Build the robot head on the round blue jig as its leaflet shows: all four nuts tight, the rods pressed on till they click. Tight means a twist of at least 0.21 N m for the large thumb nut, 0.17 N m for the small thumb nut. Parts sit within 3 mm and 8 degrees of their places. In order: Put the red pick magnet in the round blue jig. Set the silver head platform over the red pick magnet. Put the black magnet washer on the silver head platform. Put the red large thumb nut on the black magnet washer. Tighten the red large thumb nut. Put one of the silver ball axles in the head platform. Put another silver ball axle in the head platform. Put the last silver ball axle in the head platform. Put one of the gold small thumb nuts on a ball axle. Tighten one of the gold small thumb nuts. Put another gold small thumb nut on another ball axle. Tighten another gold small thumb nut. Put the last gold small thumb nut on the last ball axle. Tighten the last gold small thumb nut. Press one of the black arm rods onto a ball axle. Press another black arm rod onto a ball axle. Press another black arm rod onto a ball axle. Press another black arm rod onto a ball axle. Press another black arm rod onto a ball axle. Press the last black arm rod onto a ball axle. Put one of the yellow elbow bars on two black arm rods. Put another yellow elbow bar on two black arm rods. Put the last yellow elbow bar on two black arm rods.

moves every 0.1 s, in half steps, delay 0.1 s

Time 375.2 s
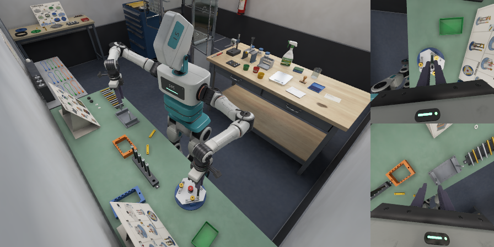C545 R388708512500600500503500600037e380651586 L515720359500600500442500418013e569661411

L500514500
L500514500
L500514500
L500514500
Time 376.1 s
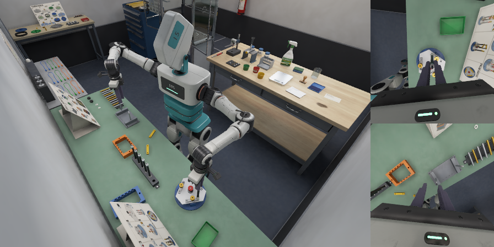C545 R388708512500600500503500600037e380651586 L515723360500600500442500418013e570662411

L498496499
hold
hold
L498498499500500500515
L498500499
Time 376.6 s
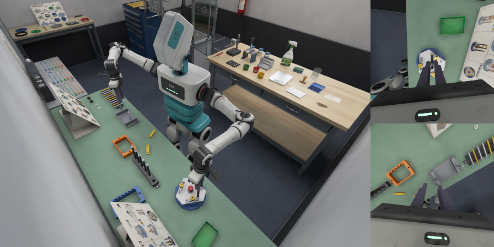C545 R388708512500600500503500600037e380651586 L515723359500600500442500418013e570662411

L498502499
hold
hold
hold
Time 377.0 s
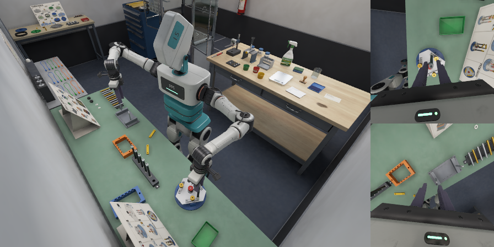C545 R388708512500600500503500600037e380650586 L515724359500600500442500418028e569662411

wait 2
L500474500
L498446503500502500500
L479428512500506500500
L458428524500512500500
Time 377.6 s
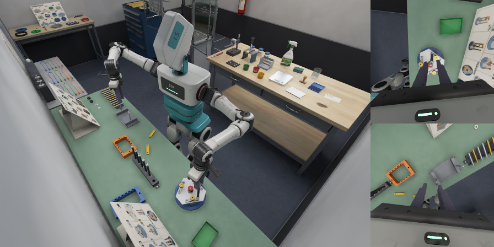C545 R389708512500600500503500600037e380651586 L514714360500600500440500420028e568659411

L429454537500518500500e462470495
L406486551500524500500e451472492
L396508558500528500500
L395518560500530500500
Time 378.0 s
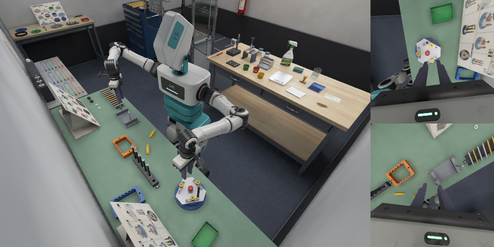C545 R388708512500600500503500600037e380651586 L495709370500600500428500431028e558653409

L396522558500532500500
L394524557502534501500
L394524557502534501500
L397522556502532501500e421494500
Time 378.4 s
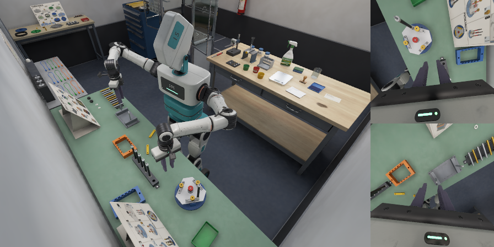C545 R388708512500600500503500600037e380651586 L472714383500600500413500451028e542653407

L401524554499530502500
L405526552499526502500
L418528544502520501500
L435528535502516501500
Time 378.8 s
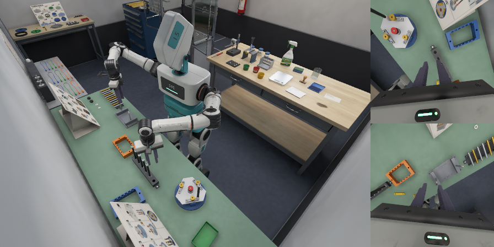C545 R388708512500600500503500600037e380650586 L451719394501600500405501469028e525653409

L458528524499512502500
L476526512
L489516505500502503500
hold
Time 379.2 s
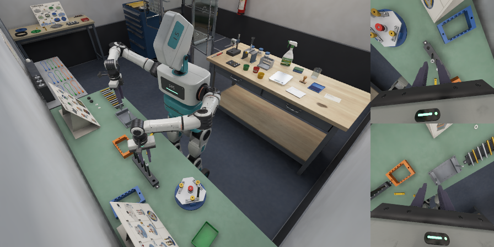C545 R388708512500600500503500600037e380650586 L445724398500600500403500475028e519656409

hold
hold
hold
L500516500
L500532500
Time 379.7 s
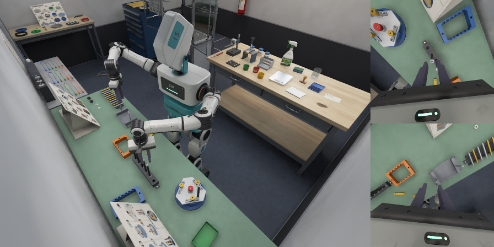C545 R388708512500600500503500600037e380651586 L445725397499600500403499475028e519656409

L500544500
L500544500
L502538501
L500526500
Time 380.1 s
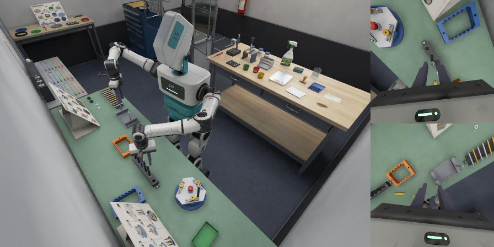C545 R388708512500600500503500600037e380651586 L445734398500600500403500475028e519660408

hold
L500504500
L500500500500500500472
hold
hold
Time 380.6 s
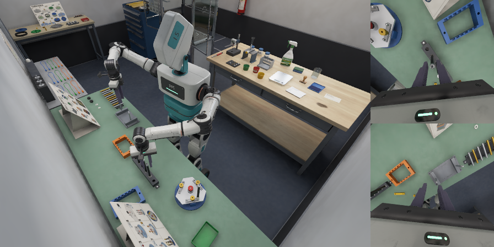C545 R388708512500600500503500600037e380651586 L445736398500600500403500475028e519661408

hold
hold
hold
L500496500
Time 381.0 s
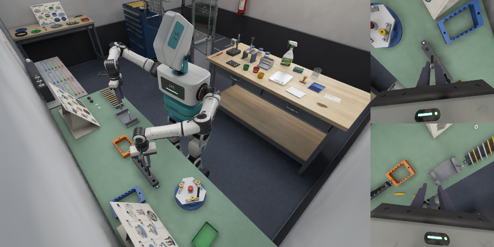C545 R388708512500600500503500600037e380651586 L445736398500600500403500475014e519661408

L500480500e499482504
L500460500
L500442500
L500434500
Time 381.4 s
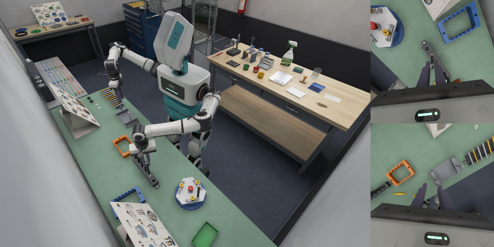C545 R388708512500600500503500600037e380651586 L445729398499600500403499475014e519657409

L500442500
L502458501
L500476500
hold
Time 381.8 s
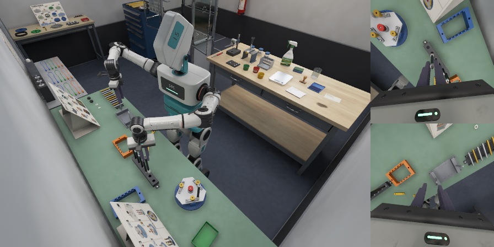C545 R388708512500600500503500600037e380651586 L445719398499600500403499475014e519653410

hold
hold
L516482495500498500500
L538464488500494500500
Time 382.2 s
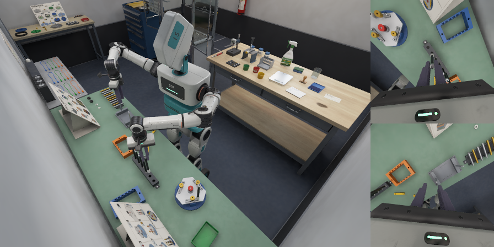C545 R388708512500600500503500600037e380651586 L446717397500600500403500474014e520652410

L569462481500488500500
L593474474501482498500
L609486465501478498500
L616494463501478498500e603502498
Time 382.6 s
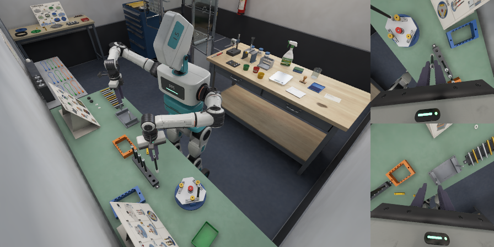C545 R388708512500600500503500600037e380651586 L465711392499600500407499462014e538651408

L617498464501476498500
L616498466501474498500
L616498466500474497500
L617500464500476497500
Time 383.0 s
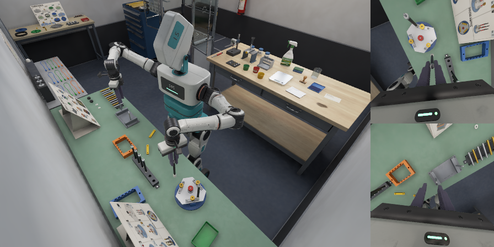C545 R388708512500600500503500600037e380651586 L491711384499600500416499446014e561654410

L613502466501476498500
L608504467500478500500
L593508471498484499500
L574514477500488497500
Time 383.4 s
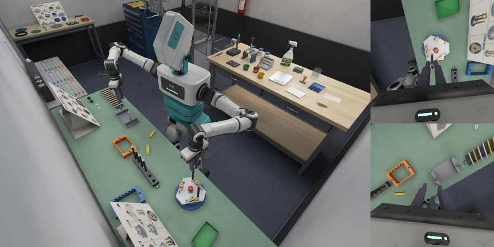C545 R389708512500600500503500600037e380651586 L514712377499600500426499433014e577662415

L549518484500492497500
L529520491
L514514495500498500500
hold
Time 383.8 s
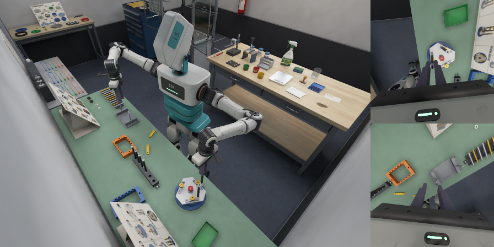C545 R388708512500600500503500600037e380651586 L521716375500600500428500430014e581665417

L500500500
hold
hold
L499508502
L499518502
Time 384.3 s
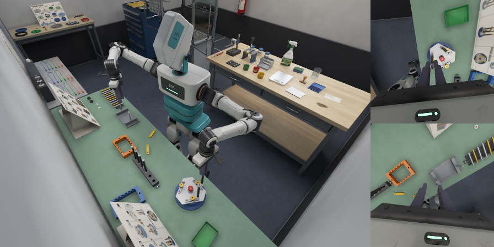C545 R388708512500600500503500600037e380651586 L521716375500600500429500430014e582665417

L500524500e503498502
L500522500
L500518500
L500516500
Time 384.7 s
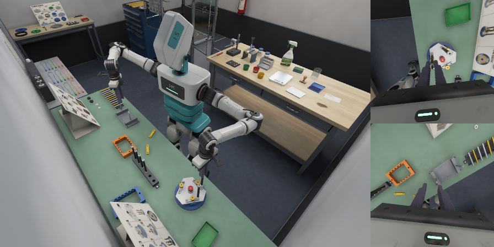C545 R388708512500600500503500600037e380650586 L521721375500600500429500430014e582666417

L500514500
L500514500
L500514500
L500514500
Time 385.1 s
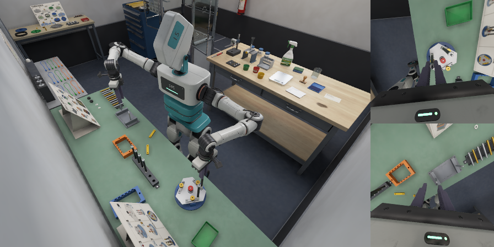C545 R388708512500600500503500600037e380650586 L521724375500600500429500430014e583666417

hold
hold
L500504500
L500498500
L499496502
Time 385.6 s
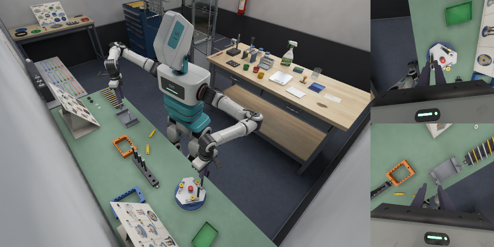C545 R388708512500600500503500600037e380651586 L521724375499600500429500430014e583666417

hold
hold
L499498502500500500514
L499500502
hold
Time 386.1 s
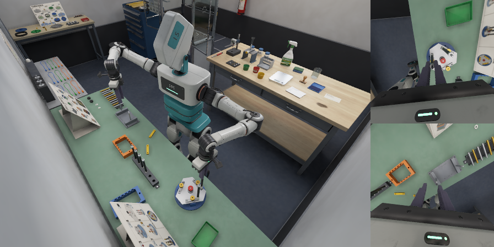C545 R388708512500600500503500600037e380650586 L521724375500600500429499430014e583667417

hold
hold
hold
hold
L501476498
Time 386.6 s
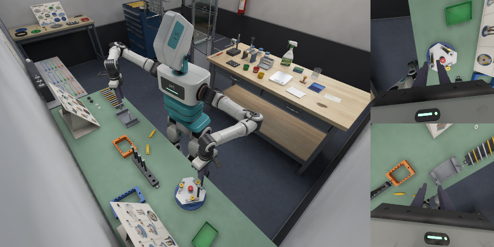C545 R388708512500600500503500600037e380650586 L521723375499600500429500430028e583666417

L497450500
L483430507500504500500
L463426513500506500500
L432450525501512498500
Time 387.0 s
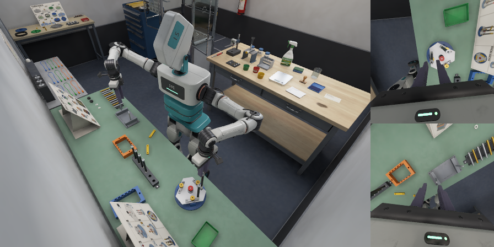C545 R388708512500600500503500600037e380650586 L517710376499600500427499432028e579662416

L404482537501516498500e439460478
L392504540500518500500e434464479
L389514541499518502500e428472480
L392520540500520500500
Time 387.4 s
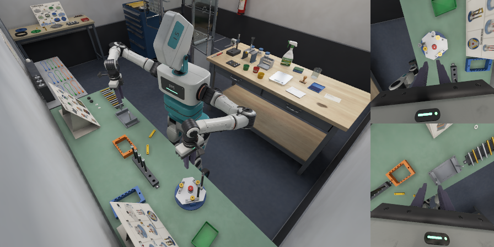C545 R388708512500600500503500600037e380651586 L495709385500600500419500442028e564654411

L392520540502522501500
L392520540500522503500
L391520542500522503500
L392520543499522502500e405490498
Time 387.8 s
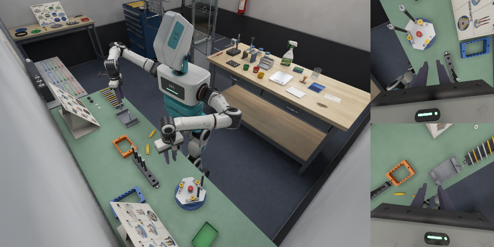C545 R388708512500600500503500600037e380651586 L475713392501600500411501454028e544652408

L393522541499522502500e403492504
L397522536500518503500e405500508
L403524536500516503500e410508511
L419526530499514502500e423510514
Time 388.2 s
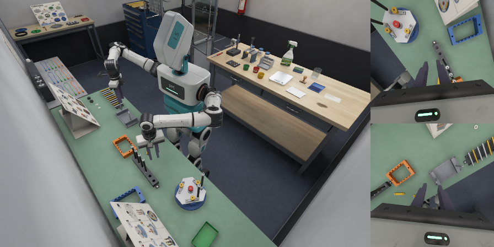C545 R388708512500600500503500600037e380650586 L451717401500600500405500468028e523651410

L436528523499510502500
L458526514500506503500
L477522508
L490514503499502502500
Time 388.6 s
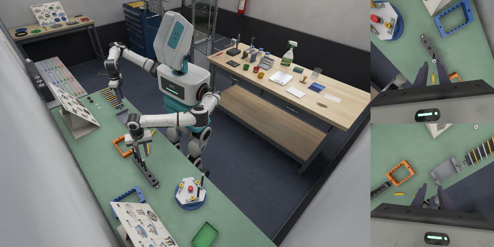C545 R388708512500600500503500600037e380650586 L439723405500600500403500475028e514654411

hold
L500500500500500500500
hold
L500500500
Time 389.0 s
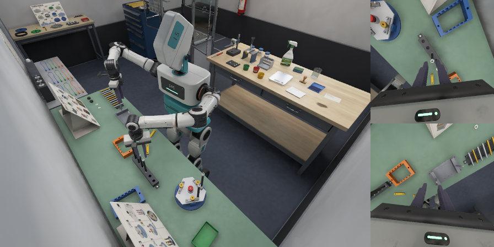C545 R388708512500600500503500600037e380650586 L438724406500600500403500475028e513654412

hold
hold
L500516500
L500534500
L500544500
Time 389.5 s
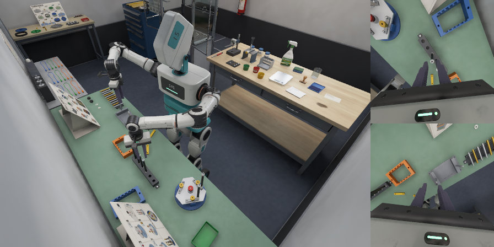C545 R388708512500600500503500600037e380650586 L438729406500600500403500475028e513656411

L498544499
L500538500
L500526500
L500512500
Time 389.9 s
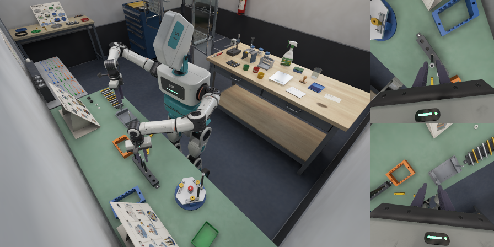C545 R388708512500600500503500600037e380650586 L438736406500600500403500475028e513660410

hold
hold
L500500500500500500472
hold
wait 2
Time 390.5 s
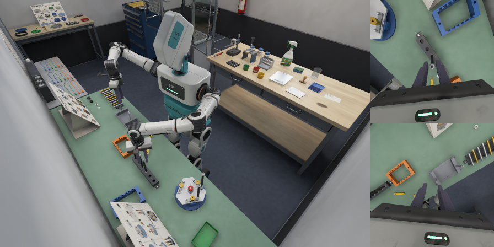C545 R388708512500600500503500600037e380650586 L438736406500600500403500475016e513660410

hold
hold
L500488500
L500470500
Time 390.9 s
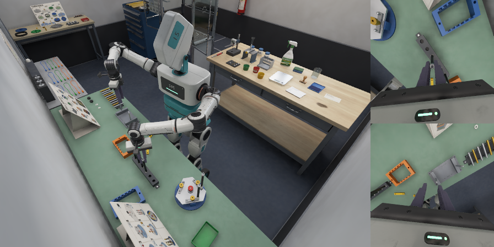C545 R388708512500600500503500600037e380650586 L438736406500600500403500475014e513660410

L500450500
L500438500
L500436500
L500448500
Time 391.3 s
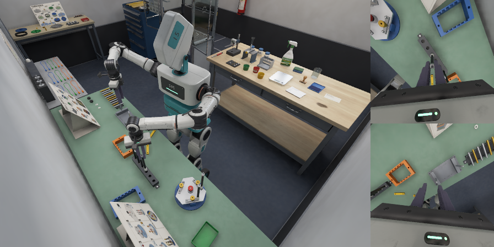C545 R388708512500600500503500600037e380650586 L438722406500600500403500475014e513655411

L500466500
Le501486506
hold
hold
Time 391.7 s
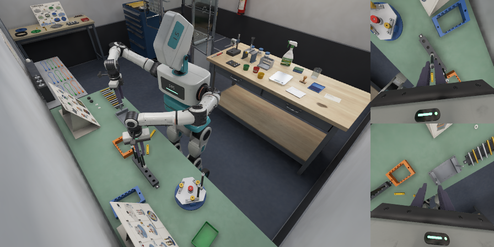C545 R388708512500600500503500600037e380651586 L438719406500600500403500475014e513652413

hold
L521496485500496500500
L543494467500490500500
L565490448500484500500
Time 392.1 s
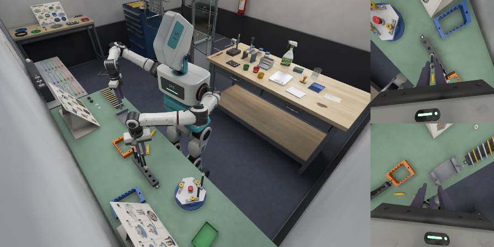C545 R388708512500600500503500600037e380651586 L443718402500600500404500472014e517652411

L579490439500478500500
L587490432501472498500
L592488428501470498500
L593486427500468500500
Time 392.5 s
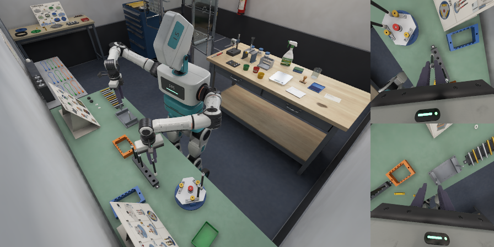C545 R388708512500600500503500600037e380651586 L461716388500600500411500453014e534653408

L593488427498466499500e567498499
L592488428498464499500
L591488430500466500500
L591492430501470498500
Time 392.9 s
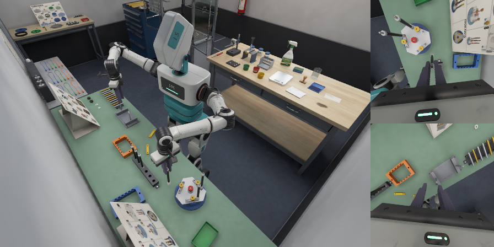C545 R388708512500600500503500600037e380651586 L481713372499600500427499432014e548653408

L585494433500472497500
L573500444498478499500
L558506453498484499500
L541514468498490499500
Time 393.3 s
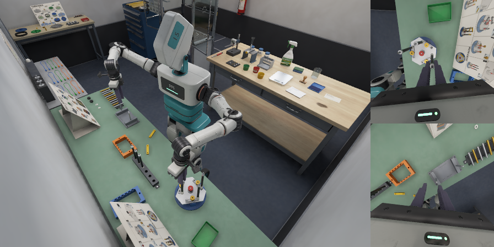C545 R388708512500600500503500600037e380651586 L498713360499600500439500421014e554656408

L524518480498494499500
L510512490
L502502497500498500500
hold
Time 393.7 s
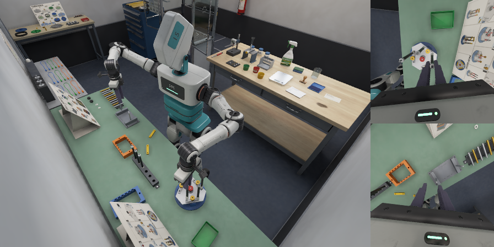C545 R388708512500600500503500600037e380651586 L501715357500600500442500419014e556657408

hold
hold
L497510500
L497520500e502500501
L500524500
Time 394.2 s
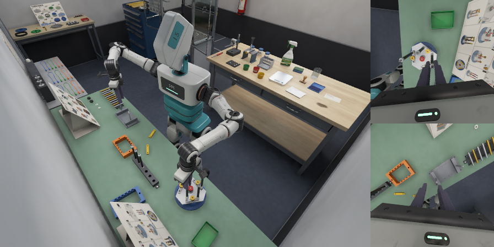C545 R388708512500600500503500600037e380651586 L501717357500600500442500419014e556657408

L499522502
L499520502
L500516500
L501514498
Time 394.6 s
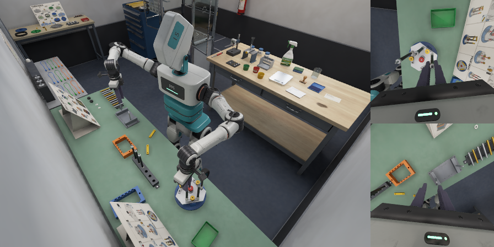C545 R388708512500600500503500600037e380651586 L501721357500600500442500419014e556659408

L500514500
L500514500
L500514500
hold
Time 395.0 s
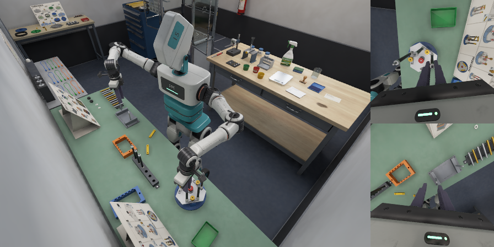C545 R388708512500600500503500600037e380651586 L501723357500600500442500418014e556659407

hold
L500504500
L500498500
L500496500
hold
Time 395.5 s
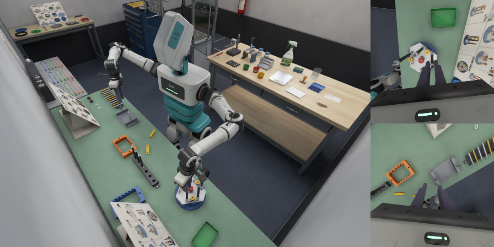C545 R388708512500600500503500600037e380651586 L501723357500600500442500419014e557659407

hold
L500498500500500500514
L499500502
hold
L500502500
